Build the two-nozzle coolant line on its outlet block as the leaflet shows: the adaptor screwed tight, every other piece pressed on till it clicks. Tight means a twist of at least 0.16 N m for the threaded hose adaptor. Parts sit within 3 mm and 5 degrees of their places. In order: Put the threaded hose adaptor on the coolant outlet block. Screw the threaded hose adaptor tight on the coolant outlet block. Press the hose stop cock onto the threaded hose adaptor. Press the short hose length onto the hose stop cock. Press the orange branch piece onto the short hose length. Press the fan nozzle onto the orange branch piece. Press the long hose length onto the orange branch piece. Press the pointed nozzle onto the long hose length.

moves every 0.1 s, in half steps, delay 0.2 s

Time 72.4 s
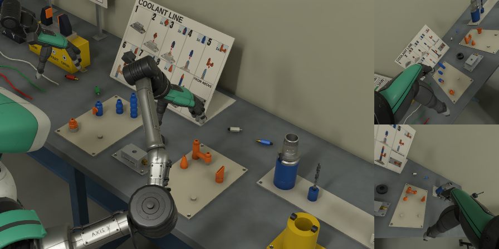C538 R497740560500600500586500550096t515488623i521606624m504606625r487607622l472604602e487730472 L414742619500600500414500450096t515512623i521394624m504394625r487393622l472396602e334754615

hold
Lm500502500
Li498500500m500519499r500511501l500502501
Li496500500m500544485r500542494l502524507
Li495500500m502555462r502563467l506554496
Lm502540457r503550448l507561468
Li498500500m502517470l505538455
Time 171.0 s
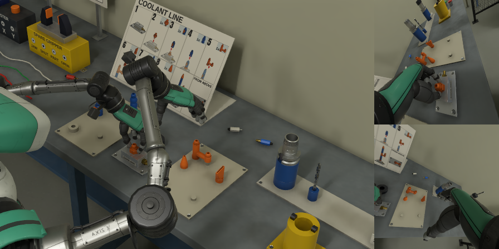C538 R497740560500600500586500550096t515488623i521606624m504606625r487607622l472604602e487730472 L467796601500600500402500522007t507469625i524437626m507457570r490460564l478460557e363765620

Lt493498499i503501500
Lt491500499i504499500
Lt494501499i503497499
L499498498t502505499i497495499
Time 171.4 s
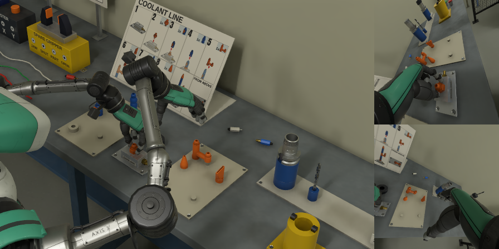C538 R497740560500600500586500550096t515488623i521606624m504606625r487607622l472604602e487730472 L467796601500600500402500522005t500468625i531439626m507457570r490460564l478460557e363765620

Lt510508500i490492500
Lt515508500i486493500
Lt513504500i488497500
Lt508498499i493503499
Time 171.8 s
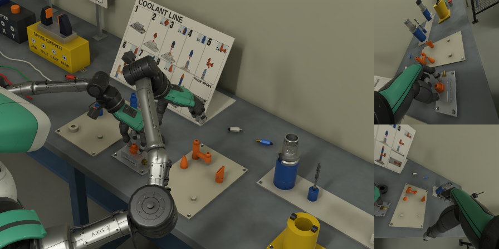C538 R497740560500600500586500550096t515488623i521606624m504606625r487607622l472604602e487730472 L467796600500600500402500522016t507475625i522431626m507457570r490460564l478460557e363765620

Lt503491499i498509499
Lt501488498i500513498
Lt499488498i502512498
Lt498489497
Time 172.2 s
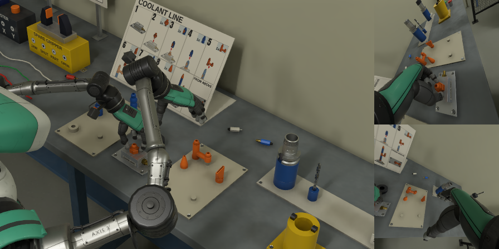C538 R497740560500600500586500550096t515488623i521606624m504606625r487607622l472604602e487730472 L467795601500600500402500522013t514473625i515433626m507457570r490460564l478460557e363765620

Lt498488497i504512497
Lt497488498i504512497
Lt496487498i504513497
Lt496486498i504513497
Lt497486498i504513497
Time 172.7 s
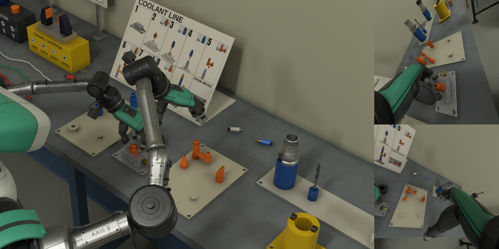C538 R497740560500600500586500550096t515488623i521606624m504606625r487607622l472604602e487730472 L467795601500600500402500522010t510471625i520435626m507457570r490460564l478460557e363765620

Lt497486498i502513497
Lt498486498i500513497
Lt494497499i503503500
L500500500t492499499i504500500
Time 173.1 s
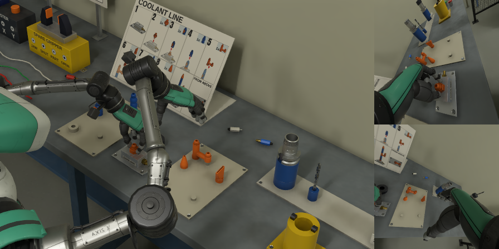C538 R497740560500600500586500550096t515488623i521606624m504606625r487607622l472604602e487730472 L467795601500600500402500522006t505468625i527439626m507457570r490460564l478460557e363765620

Lt493500499i504499499
Lt499504499i500496499
Lt507507500i493493500
Lt514508500i487492500
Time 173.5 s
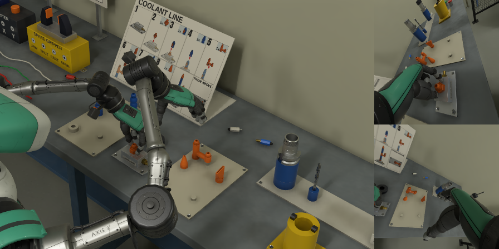C538 R497740560500600500586500550096t515488623i521606624m504606625r487607622l472604602e487730472 L467796601500600500402500522005t497468625i532439626m507457570r490460564l478460557e363765620

Lt515506500i486494500
Lt510501499i491500499
Lt504494499i496507499
Lt502488498i500512498
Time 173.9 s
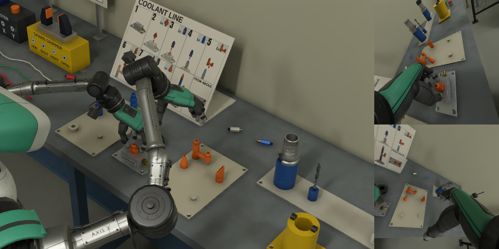C538 R497740560500600500586500550096t515488623i521606624m504606625r487607622l472604602e487730472 L467795601500600500402500522017t514476624i516430626m507457570r490460564l478460557e363765620

Lt499488498i501513498
Li502512498
Lt498489498i503512498
Lt497488498i504512497
Lt496487498i505513497
Lt496487498i505513497
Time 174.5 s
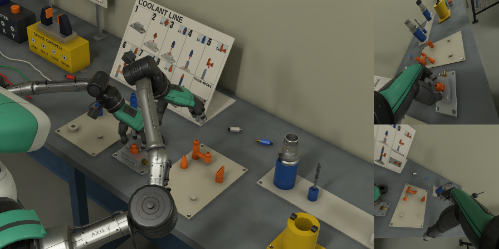C538 R497740560500600500586500550096t515488623i521606624m504606625r487607622l472604602e487730472 L467795601500600500402500522013t513473624i516434626m507457570r490460564l478460557e363765620

Lt496486498i504513497
Lt497486498i502513497
Lt498486498i501513497
Lt501489499i500511498
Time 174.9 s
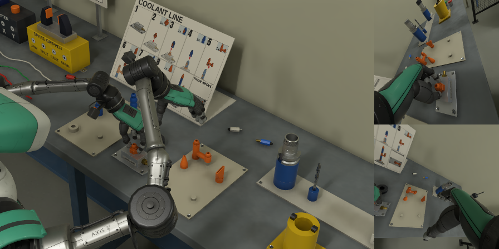C538 R497740560500600500586500550096t515488623i521606624m504606625r487607622l472604602e487730472 L467795601500600500402500522008t507470625i524437626m507457570r490460564l478460557e363765620

Lt498493499i500507498
Lt494498499i503502499
Lt491500498i504499499
Lt496503499i501496500
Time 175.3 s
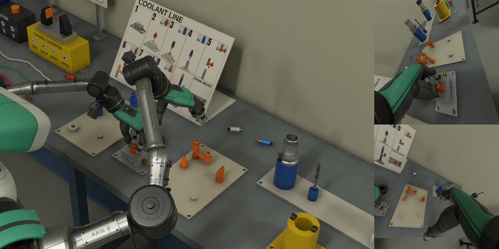C538 R497740560500600500586500550096t515488623i521606624m504606625r487607622l472604602e487730472 L467795601500600500402500522005t505468626i529439627m507457570r490460564l478460557e363765620

Lt504507500i494493500
Lt512508500i488492500
Lt515507500i486494500
Lt498499500i501501500
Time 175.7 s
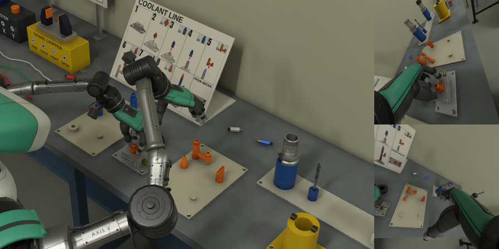C538 R497740560500600500586500550096t515488623i521606624m504606625r487607622l472604602e487730472 L467796601500600500402500522011t501472625i528434626m507457570r490460564l478460557e363765620

Lt503501500i498499500m500500503r500500501l500500501
Lt505501499i497499499m499500504r500500502l501501503
Lt508499499i494499499
Lt504503500i496498500r500500502l500501501
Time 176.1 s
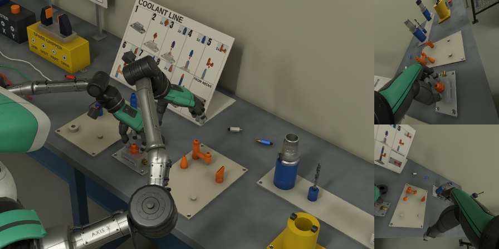C538 R497740560500600500586500550096t515488623i521606624m504606625r487607622l472604602e487730472 L467796601500600500402500522015t507475625i522432626m507457571r490460564l478460557e363765620

L500500500t501503500i498497500
L500502500
hold
Ll501500500
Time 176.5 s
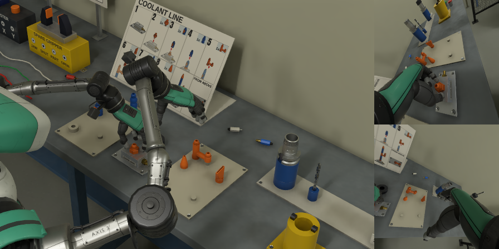C538 R497740560500600500586500550096t515488623i521606624m504606625r487607622l472604602e487730472 L467796601500600500402500522019t515477625i516429626m506457574r490460566l478461559e363765620

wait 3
L500502500
hold
hold
L499500498
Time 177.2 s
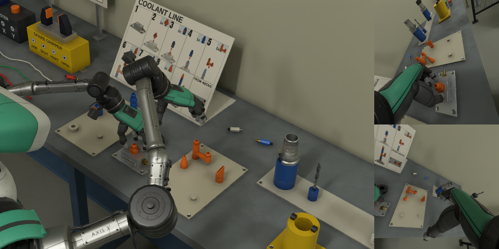C538 R497740560500600500586500550096t515488623i521606624m504606625r487607622l472604602e487730472 L467796601500600500402500522021t515478624i515427625m506457574r490460566l479461559e363765620

hold
hold
L500500500
L500502500
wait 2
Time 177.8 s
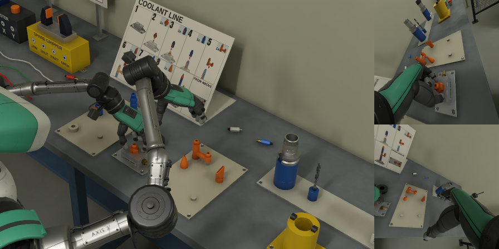C538 R497740560500600500586500550096t515488623i521606624m504606625r487607622l472604602e487730472 L467796601500600500402500522021t515478624i515427625m506457574r490460566l479461559e363765620

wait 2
L500498500t500501500
hold
L500496500
L498494501
L497494500
L499496498
hold
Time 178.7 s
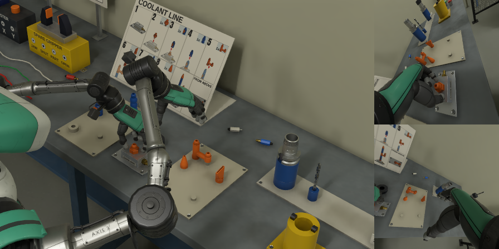C538 R497740560500600500586500550096t515488623i521606624m504606625r487607622l472604602e487730472 L467796601500600500402500522022t515479624i515427625m506457574r490460566l479461559e362765620

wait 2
Lt501495500i500505500
hold
Lt500495500i499505500
Lt500496500i500505500
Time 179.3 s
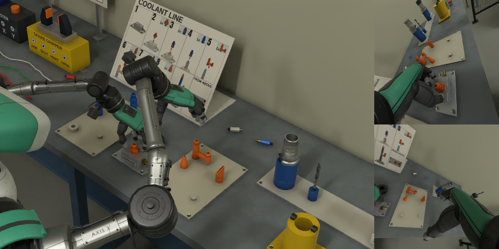C538 R497740560500600500586500550096t515488623i521606624m504606625r487607622l472604602e487730472 L467796601500600500402500522021t515478624i515428625m506457574r490460566l479461559e363765620

Lt500501500i500506500
Lt500498499i500504499r500500499
Lt501493498i501508497m500500498r500500498l500500499
Lt501487497i502512496m500500497r500500497l500500497
Li502512496m500500497r500500497
Lm500500497r500500497l501500497
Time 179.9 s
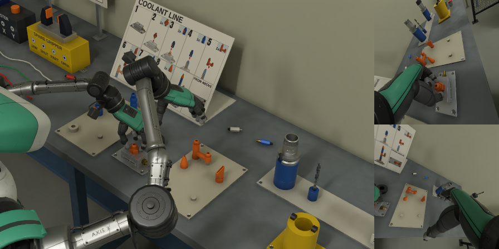C538 R497740560500600500586500550096t515488623i521606624m504606625r487607622l472604602e487730472 L467796601500600500402500522014t515474624i515433625m506457573r490460565l479461559e363765620

Lm500500497r500500497
Lm500500497r500500497l501499498
Lm500500497r500500497l500500498
hold
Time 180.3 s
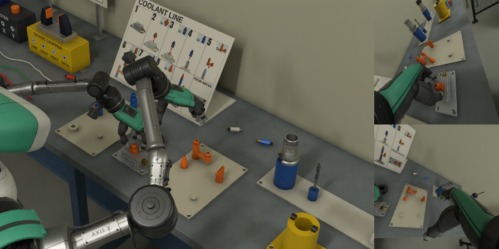C538 R497740560500600500586500550096t515488623i521606624m504606625r487607622l472604602e487730472 L467796601500600500402500522013t515473624i515434625m506457569r491460561l479461555e363765620

Lm500500497r499499497l500500498
hold
Lm500500497
Lm500499498r500499499l500499499
L500498500500502500500
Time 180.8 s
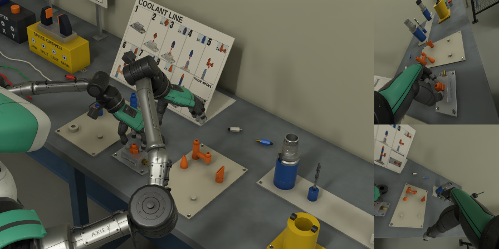C538 R497740560500600500586500550096t515488623i521606624m504606625r487607622l472604602e487730472 L467796601500600500402500522013t515473624i515434625m506457565r490459558l479460552e363765620

L500498500500514500500
L499498498500524500500m500499499r500499499l500499499
L500498500500530500500
L499498498500532500500
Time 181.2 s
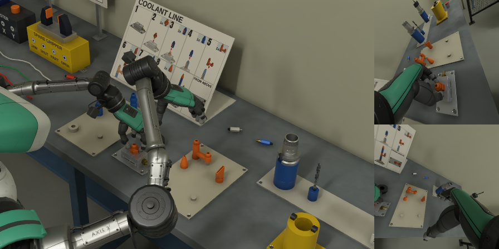C538 R497740560500600500586500550096t515488623i521606624m504606625r487607622l472604602e487730472 L467796601500600500404500528013t515473624i515434625m506456563r490459557l478459552e363765620

L499498498500532500500t499491498i501510498r500499499
L498498501500532500500t499496499i501506499
L500498500500532500500t498497499i501504499m500501502r500500501l500500501
L500500500500532500500i501505499
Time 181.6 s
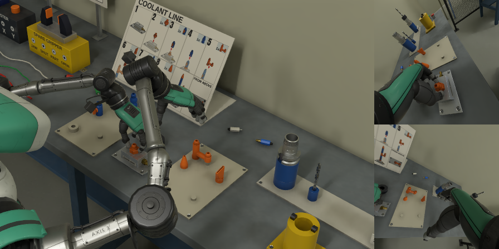C538 R497740560500600500586500550096t515488623i521606624m504606625r487607622l472604602e487730472 L467796601500600500414500552012t516472624i515434625m506455562r490457556l478458551e367766619

L500500500500532500500m500501503r500500502l501501502
L500500500500532500500
L500500500500532500500
L500500500500530500500
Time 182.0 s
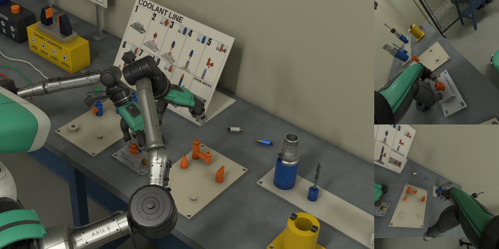C538 R497740560500600500586500550096t515488623i521606624m504606625r487607622l472604602e487730472 L467796601500600500427500568012t516472624i515434625m506456565r490458557l478459552e370767619

L499500498500530500500
L499498498500532500500i501506499
L500498500501532502500t498495499i501508498
L500500500501532502500t497494499i501509498m500499499r499500499l500499499
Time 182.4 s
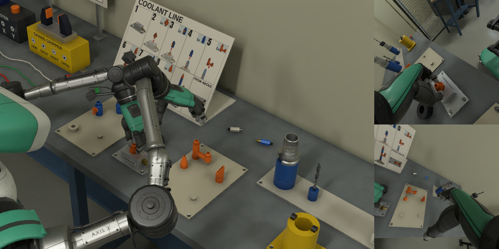C538 R497740560500600500586500550096t515488623i521606624m504606625r487607622l472604602e487730472 L467796601500600500447500585012t516472624i515434625m506456565r490458558l479459553e377768617

L500500500500532500500t497492498i502510497m500499498
L497500500500530500500t496491498i502512497r500499498
L497500500500520500500t495490497i502513496l500500499
hold
